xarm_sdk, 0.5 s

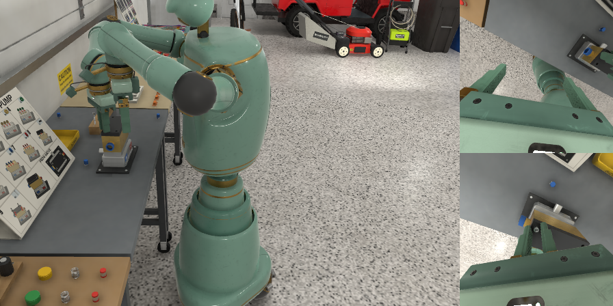R 419 66 1006, 0 0 -100, 42 -91 0, 18. L 350 271 1122, 0 0 -100, 5 -100 0, 110. Base. Camera 331 1276 1567, -24 -84 -49, -97 25 4
right.set_servo_cartesian([418.9, 65.7, 1005.8, -180.0, 0.0, 24.7])
right.set_gripper_position(138)
left.set_servo_cartesian([349.8, 271.3, 1122.0, 179.9, -0.1, 3.1])
left.set_gripper_position(850)
base.move(0.0, 0.0, 0.0)

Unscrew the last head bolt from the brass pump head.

right.set_servo_cartesian([418.7, 65.8, 1005.9, -179.9, 0.1, -36.0])
left.set_servo_cartesian([350.0, 271.1, 1121.9, 179.9, -0.1, 3.1])
base.move(-0.1, -0.1, 0.0)
